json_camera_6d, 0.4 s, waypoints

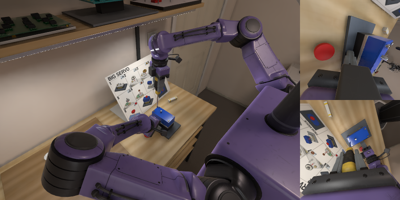R 40 -64 678, -1 73 68, 46 60 -65, 30. L 45 152 768, 42 24 87, 52 -85 -1, 0. Base. Camera 1523, 1 -73 -68
{"right": {"position": [0.040, -0.064, 0.678], "rotation": [0.885, -0.312, 0.345, 0.465, 0.605, -0.647], "gripper": 0.030}, "left": {"position": [0.045, 0.152, 0.768], "rotation": [-0.744, -0.460, 0.484, 0.520, -0.854, -0.013], "gripper": 0.000}, "base": [0.000, 0.000, 0.000]}

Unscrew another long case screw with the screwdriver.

{"right": {"position": [0.047, -0.071, 0.684], "rotation": [0.810, 0.403, -0.427, -0.587, 0.549, -0.595], "gripper": 0.020}, "left": {"position": [0.045, 0.155, 0.771], "rotation": [-0.743, -0.459, 0.487, 0.522, -0.853, -0.007], "gripper": 0.000}, "base": [0.000, 0.000, -0.001]}
